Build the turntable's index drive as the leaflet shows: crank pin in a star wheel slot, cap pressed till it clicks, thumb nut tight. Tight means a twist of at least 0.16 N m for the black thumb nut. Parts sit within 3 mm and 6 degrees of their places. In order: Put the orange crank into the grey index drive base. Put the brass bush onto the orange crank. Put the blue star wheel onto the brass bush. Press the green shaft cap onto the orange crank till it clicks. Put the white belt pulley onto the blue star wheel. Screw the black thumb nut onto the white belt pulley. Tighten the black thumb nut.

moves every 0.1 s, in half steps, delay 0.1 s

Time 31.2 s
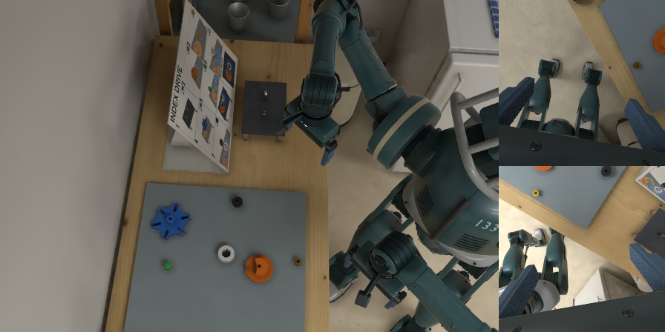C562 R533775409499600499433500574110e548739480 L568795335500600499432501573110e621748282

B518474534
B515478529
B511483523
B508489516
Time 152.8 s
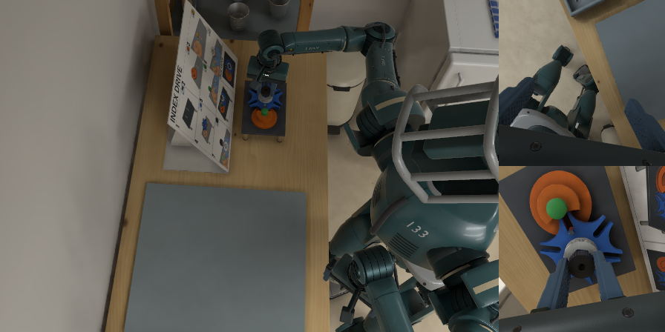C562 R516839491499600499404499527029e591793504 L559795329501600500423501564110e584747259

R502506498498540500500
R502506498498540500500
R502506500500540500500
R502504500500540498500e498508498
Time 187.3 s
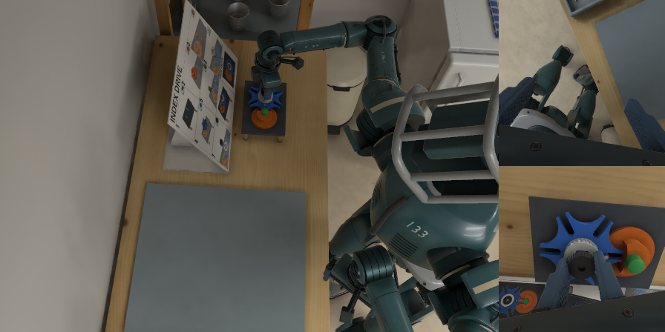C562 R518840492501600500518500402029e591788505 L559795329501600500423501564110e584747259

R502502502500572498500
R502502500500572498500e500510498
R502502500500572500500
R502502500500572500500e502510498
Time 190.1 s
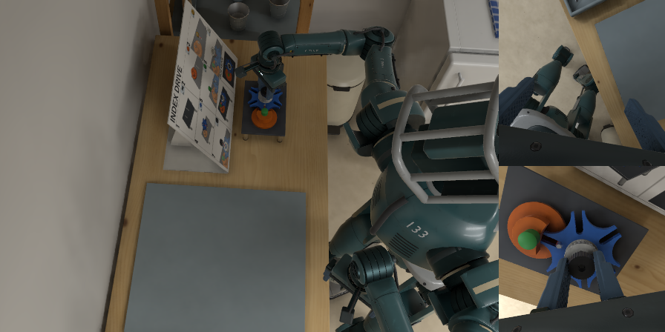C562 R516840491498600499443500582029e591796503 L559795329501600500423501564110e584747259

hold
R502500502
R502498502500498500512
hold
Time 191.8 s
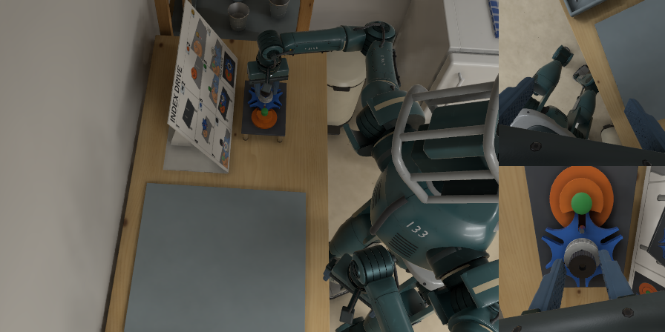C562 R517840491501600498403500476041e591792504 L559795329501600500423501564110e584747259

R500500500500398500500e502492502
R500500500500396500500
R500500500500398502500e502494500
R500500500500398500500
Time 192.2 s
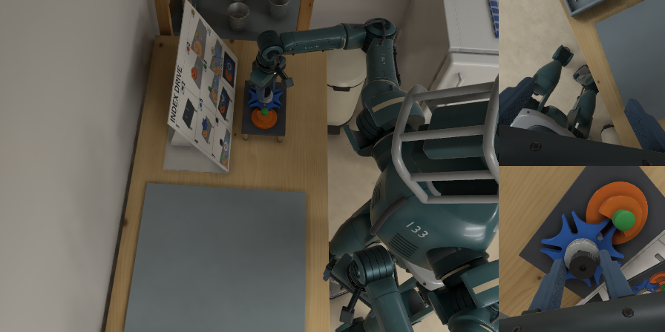C562 R518840491502600499444500417041e591790505 L559795329501600500423501564110e584747259

R500500500500398500500e502494500
R500500500500398500500
R500502500500398500500e502494502
R500502498500398500500
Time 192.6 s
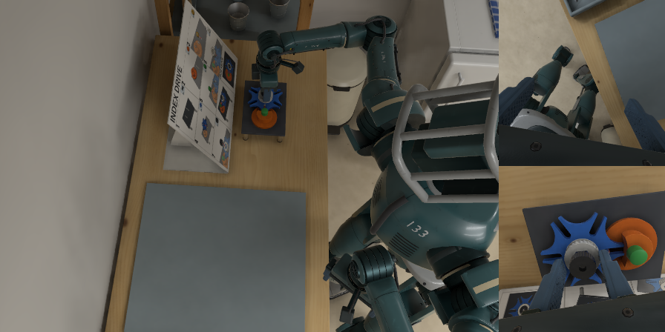C562 R518840492501600500514500401041e591788505 L559795329501600500423501564110e584747259

R500500498500398500500e500496502
R500498500500398500500
R500500500500398500500e500494500
R500500500500396500500
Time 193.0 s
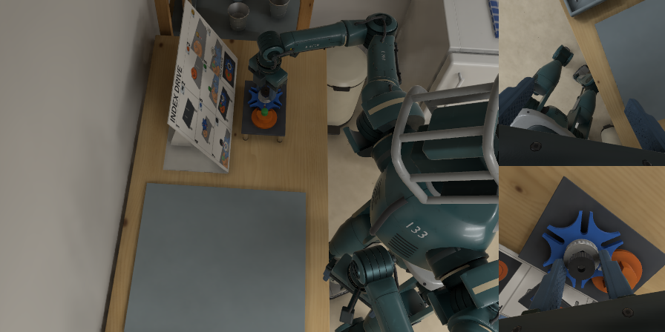C562 R518840492501600501576500436041e591786506 L559795329501600500423501564110e584748259

R500500500500398500500e500496500
R500500500500398500500
R500500500500398500500e500496500
R500500500500398500500
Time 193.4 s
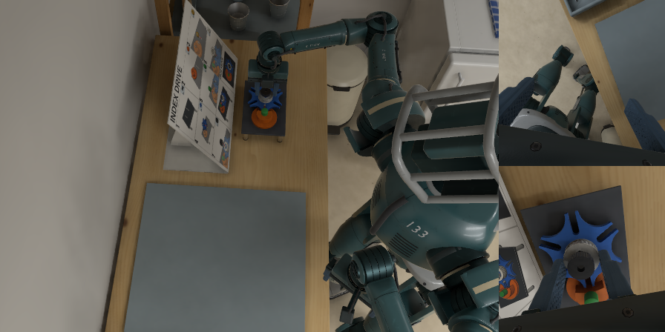C562 R517840492500600502600500503041e591785506 L559795329501600500423501564110e584747259

R500500500500398500500e500496500
R500500502500398498500
R500500502500398500500e498494502
R500500500500402500500
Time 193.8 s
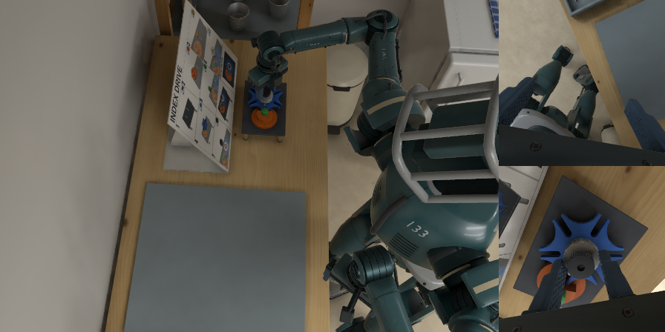C562 R516840492499600501572500569041e591783506 L559795329501600500423501564110e584747259

R500500498500420500500e500500500
R498498500500442500500
R500500502500470500500
hold
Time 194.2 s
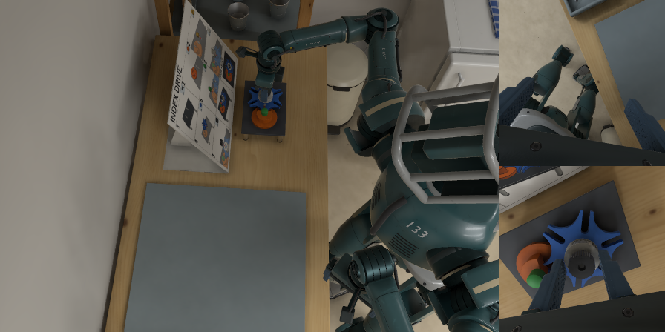C562 R516840492498600500522500598041e591782506 L559795329501600500423501564110e584747259

hold
R500500500500500500497
hold
R500500500500500500497
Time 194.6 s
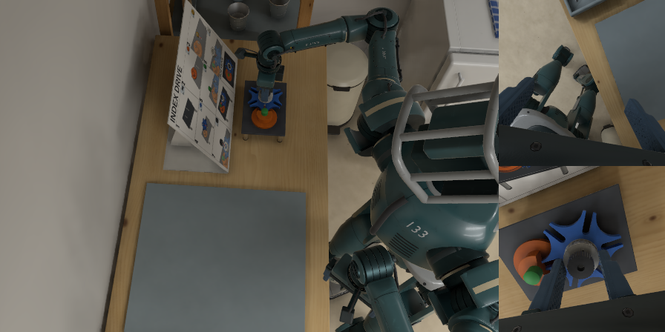C562 R516840492498600500518500598038e591782506 L559795329501600500423501564110e584747259

hold
R500500500500500500497
hold
R500500500500500500497
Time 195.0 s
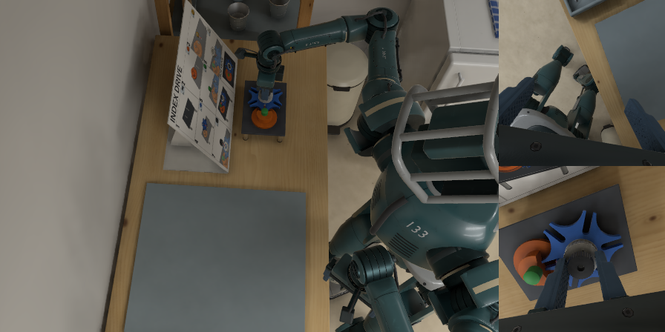C562 R516840492498600500517500598032e591782506 L559795329501600500423501564110e584747259

hold
R500500502500500500497
hold
R500500502500502500497
R500500502500502500497
R500500502500500500497
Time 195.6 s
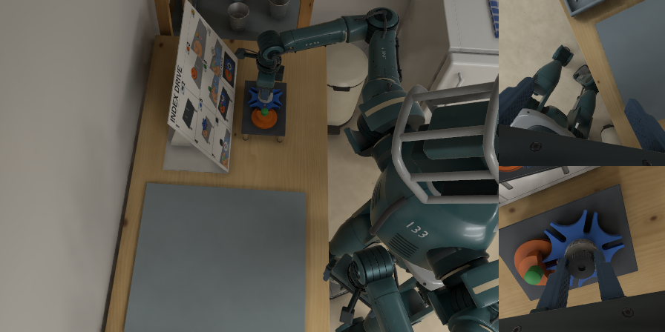C562 R516840492498600500518500598029e591782506 L559795329501600500423501564110e584747259

R500500502500500500497
R500500502500500500497
R500500502500502500500
R500502500500514500500
R500504500500530500500e500506500
R500504500500550500497
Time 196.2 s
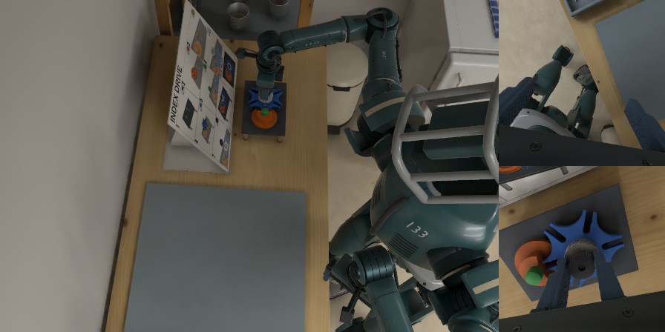C562 R516840492498600500521500598029e591782506 L559795329501600500423501564110e584747259

R502504502500570500500e500508498
R502504500500580500500
R500504500500582500500e500506498
R500504502500582500500
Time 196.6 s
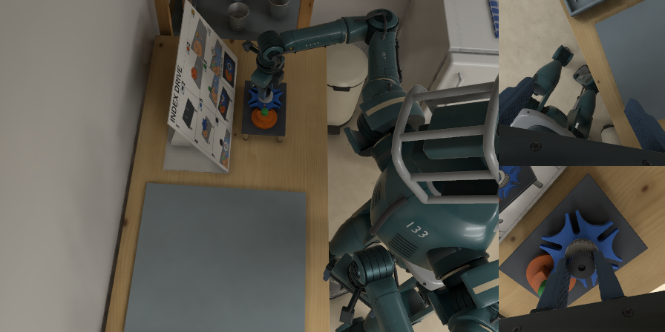C562 R516840492499600501561500579029e591783506 L559795329501600500423501564110e584747259

R500504502500582500500e500508500
R500504502500582500500
R500504502500578500500e500508500
R500504502500562500500
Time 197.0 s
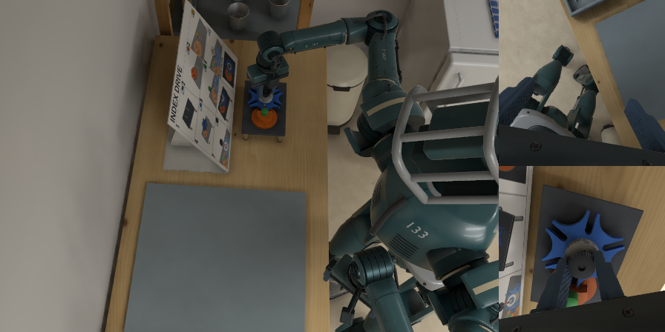C562 R516840492499600502595500533029e591784506 L559795329501600500423501564110e584748259

R500502502500542500500
R500502502500522500500
hold
hold
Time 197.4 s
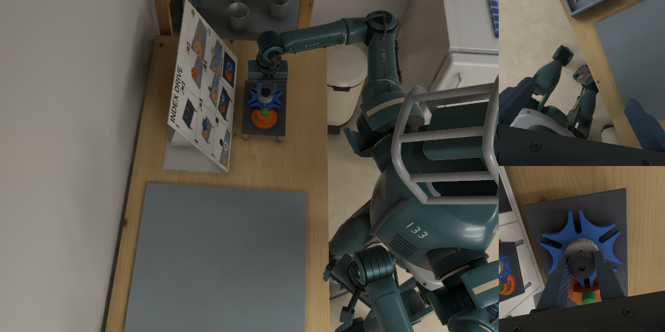C562 R517840492500600501600500500029e591784506 L559795329501600500423501564110e584748259

R500502502500514500500
R502502502500530500500e500508498
R502502502500552500500
R502502502500570500500
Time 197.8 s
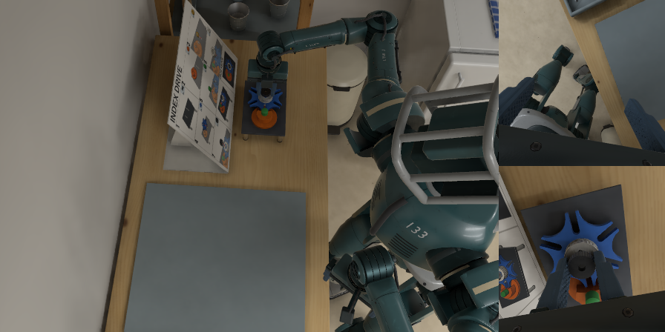C562 R517840492500600501599500490029e591785506 L559795329501600500423501564110e584748259

R502502502500580500500e500508498
R502502502500582500500
R502502502500582500500e500510498
R502502502500582500500
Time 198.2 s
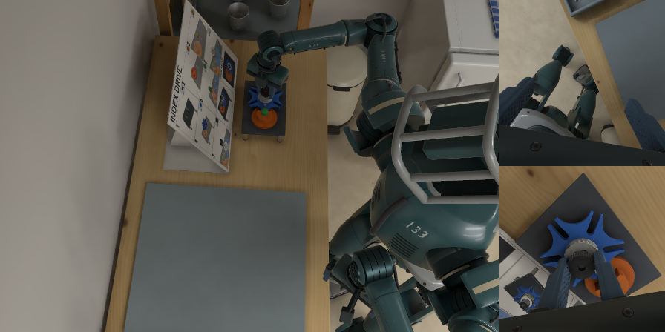C562 R517840492500600501581500441029e591786505 L559795329501600500423501564110e584747259

R502502502500582500500e500508498
R502502502500578498500
R502502502500562498500
R502502502500542500500e500506498
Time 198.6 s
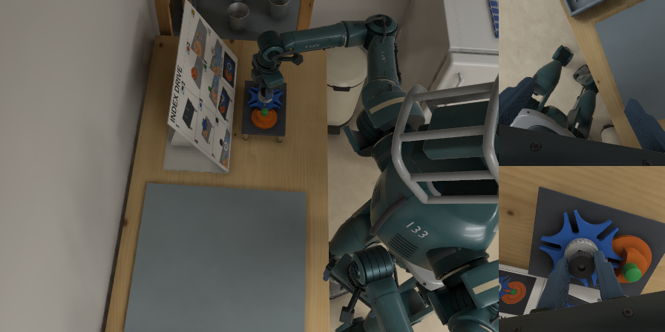C562 R518840492501600500536500407029e591787505 L559795329501600500423501564110e584747259

R502502502500522500500
hold
hold
R502502502500514500500
